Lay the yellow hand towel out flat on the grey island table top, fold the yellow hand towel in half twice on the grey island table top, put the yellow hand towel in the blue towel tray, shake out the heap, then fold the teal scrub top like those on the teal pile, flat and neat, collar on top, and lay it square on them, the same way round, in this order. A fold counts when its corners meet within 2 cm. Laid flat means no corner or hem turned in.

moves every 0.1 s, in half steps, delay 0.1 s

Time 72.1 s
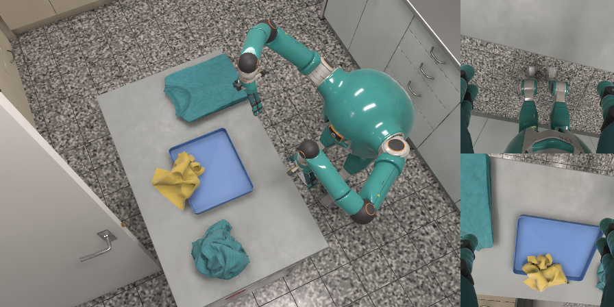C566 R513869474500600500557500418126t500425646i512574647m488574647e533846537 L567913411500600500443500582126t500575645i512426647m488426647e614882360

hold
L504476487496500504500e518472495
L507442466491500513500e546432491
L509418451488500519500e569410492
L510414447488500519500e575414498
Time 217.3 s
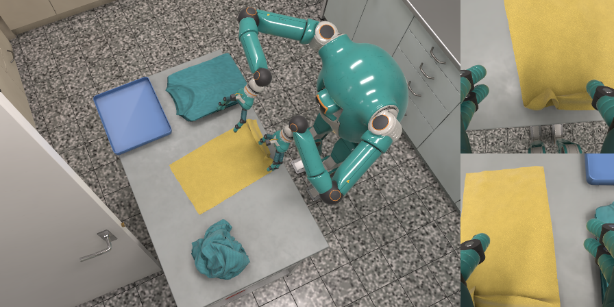C566 R495896467442575468452501588106t500438646i512561647m488561647e519856561 L533913432455588486469500595109t500564646i512438647m488438647e593901385

R500500500
R500500500
R500504497501500499500t500498500i500501500m500501500
R506526487506500487500
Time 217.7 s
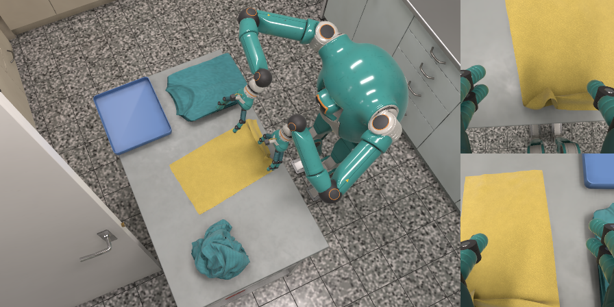C566 R495896467442575468452500588110t500436646i512563647m488563647e518855560 L533913432455588485468500595110t500564646i512437647m488437647e592900386

R513548477510502477500t500498500i500502500m500502500
R517558472513504471500
R517558472514504470500t500499500i500502500m500502500
R517556469516504471500
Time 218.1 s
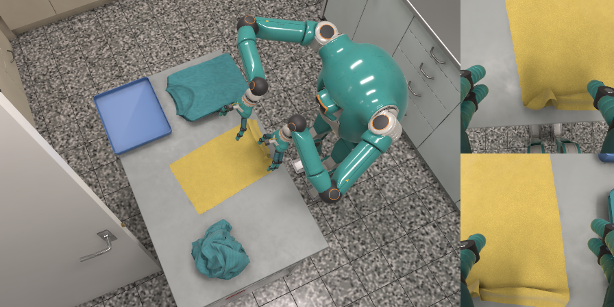C566 R498906463455586476454501589114t500434646i512565647m488565647e517858553 L533913432455588485468500595110t500564646i512437647m488437647e592900386

R518558468514504472500t500499500i500501500m500501500e499518442
R520558469513502471500
R518556471513502471500t500498500i500501500m500501500
R518556471514504470500t500499500
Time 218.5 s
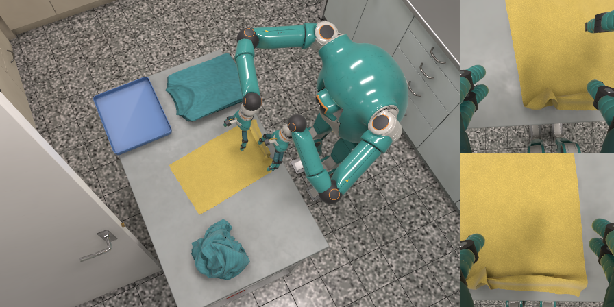C566 R503920456477596488457501590117t500432646i512566647m488566647e517864538 L533913432455588485468500595110t500564646i512437647m488437647e592900386

R517558472516504471500t500498500i500502500m500502500
R517560472514504472500t500499500
R517560472513504474500
R512548481508502483500
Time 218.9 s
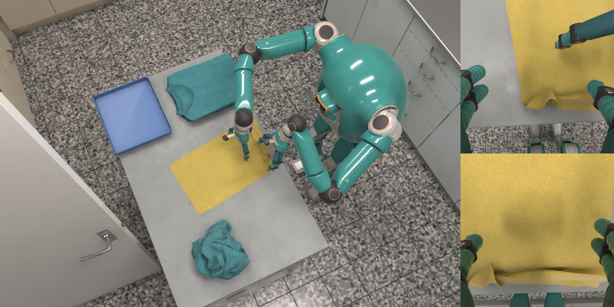C566 R507933450498600499460500592121t500431646i512568647m488568647e520872524 L533913432455588485468500595110t500564646i512437647m488437647e592900386

R504534493
R499524499
R499524501
R500524500
